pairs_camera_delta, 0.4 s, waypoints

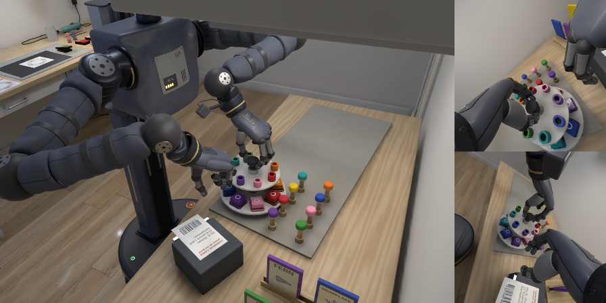R -33 83 807, 4 82 57, 83 -34 43, 32, tips 15 23 124, 24 70 125, 7 71 125, -10 40 66, -21 39 59. L 69 24 910, 4 81 58, -86 -27 44, 24, tips 16 -26 124, 24 -66 125, 6 -64 125, -10 -42 56, -22 -42 51. Base. Camera 1479, -4 -82 -58

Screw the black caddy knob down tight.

R: position x=+0 y=+0 z=+0 grip=+1 thumb thumb_x=+0 thumb_y=+0 thumb_z=+0 index index_x=+0 index_y=+0 index_z=+0 middle middle_x=+0 middle_y=+1 middle_z=+1 ring ring_x=+0 ring_y=+0 ring_z=+0 little little_x=+0 little_y=+0 little_z=+0 | L: position x=-1 y=+1 z=+0 rotation rx=+1.1 ry=+21.5 rz=+15.5 grip=-15 thumb thumb_x=+1 thumb_y=-18 thumb_z=-5 index index_x=-1 index_y=+9 index_z=-3 middle middle_x=+0 middle_y=+9 middle_z=-4 ring ring_x=+0 ring_y=+0 ring_z=+0 little little_x=+1 little_y=+1 little_z=+1 | base forward=+0 left=+0 turn_left=+0.0
